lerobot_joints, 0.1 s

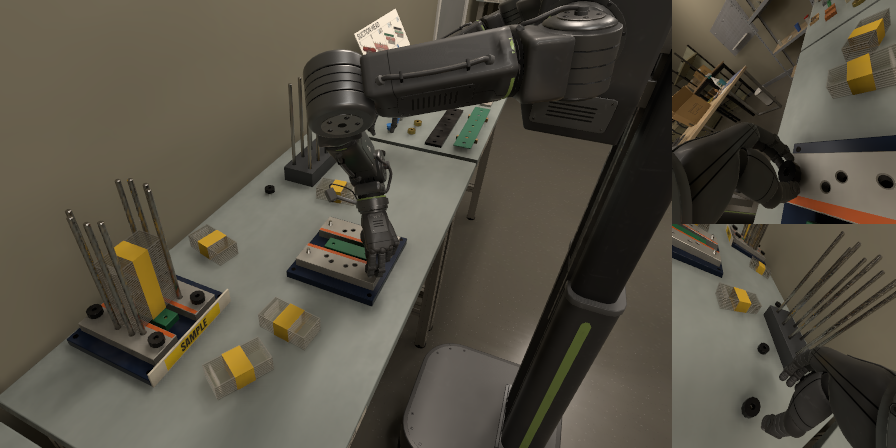R joints 53 65 -86 90 88 -24 -22, 497 -310 87, 0 0 -100, 78 63 0, 45, tips 13 11 105, 17 69 105, 3 69 105, -11 69 102, -23 71 91. L joints 83 28 -139 105 -92 74 27, 321 229 54, -1 0 -100, 63 -78 0, 20, tips 11 -22 104, 21 -55 105, 6 -55 105, -9 -36 47, -18 -35 42. Torso joints 907. Base. Camera 103 882 691, 33 -72 -61, -91 -42 1
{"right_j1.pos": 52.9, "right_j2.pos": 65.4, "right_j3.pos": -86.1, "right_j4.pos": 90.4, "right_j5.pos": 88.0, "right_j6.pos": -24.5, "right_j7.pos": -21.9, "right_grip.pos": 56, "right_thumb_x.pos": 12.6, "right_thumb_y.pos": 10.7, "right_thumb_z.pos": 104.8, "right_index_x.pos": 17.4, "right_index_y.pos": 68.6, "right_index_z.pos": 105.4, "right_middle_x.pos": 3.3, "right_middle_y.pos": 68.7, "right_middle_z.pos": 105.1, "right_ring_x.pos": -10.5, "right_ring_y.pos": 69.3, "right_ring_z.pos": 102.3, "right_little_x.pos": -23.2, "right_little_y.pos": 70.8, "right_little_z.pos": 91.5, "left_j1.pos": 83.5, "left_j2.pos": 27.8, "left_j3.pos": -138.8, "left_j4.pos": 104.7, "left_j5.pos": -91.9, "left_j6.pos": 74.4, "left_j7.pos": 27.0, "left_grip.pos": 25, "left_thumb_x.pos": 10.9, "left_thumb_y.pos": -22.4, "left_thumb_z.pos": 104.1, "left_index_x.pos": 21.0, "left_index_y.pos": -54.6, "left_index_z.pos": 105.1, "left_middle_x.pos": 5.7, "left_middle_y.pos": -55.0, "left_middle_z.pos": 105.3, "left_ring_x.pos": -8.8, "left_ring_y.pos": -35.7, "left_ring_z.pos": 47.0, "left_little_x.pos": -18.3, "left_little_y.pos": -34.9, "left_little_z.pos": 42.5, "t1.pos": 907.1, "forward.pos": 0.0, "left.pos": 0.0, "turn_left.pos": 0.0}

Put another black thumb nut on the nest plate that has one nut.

{"right_j1.pos": 52.9, "right_j2.pos": 65.5, "right_j3.pos": -86.1, "right_j4.pos": 90.5, "right_j5.pos": 87.9, "right_j6.pos": -24.4, "right_j7.pos": -21.8, "right_grip.pos": 56, "right_thumb_x.pos": 12.8, "right_thumb_y.pos": 10.4, "right_thumb_z.pos": 104.8, "right_index_x.pos": 17.3, "right_index_y.pos": 68.9, "right_index_z.pos": 105.0, "right_middle_x.pos": 3.3, "right_middle_y.pos": 68.3, "right_middle_z.pos": 105.3, "right_ring_x.pos": -10.6, "right_ring_y.pos": 69.9, "right_ring_z.pos": 102.3, "right_little_x.pos": -23.2, "right_little_y.pos": 70.6, "right_little_z.pos": 91.5, "left_j1.pos": 83.7, "left_j2.pos": 28.0, "left_j3.pos": -138.8, "left_j4.pos": 105.1, "left_j5.pos": -91.9, "left_j6.pos": 74.5, "left_j7.pos": 27.1, "left_grip.pos": 8, "left_thumb_x.pos": 11.5, "left_thumb_y.pos": -23.1, "left_thumb_z.pos": 104.4, "left_index_x.pos": 21.0, "left_index_y.pos": -53.5, "left_index_z.pos": 105.1, "left_middle_x.pos": 5.8, "left_middle_y.pos": -53.8, "left_middle_z.pos": 105.2, "left_ring_x.pos": -8.9, "left_ring_y.pos": -35.9, "left_ring_z.pos": 46.9, "left_little_x.pos": -17.9, "left_little_y.pos": -34.4, "left_little_z.pos": 42.8, "t1.pos": 907.2, "forward.pos": 0.0, "left.pos": 0.0, "turn_left.pos": 0.0}
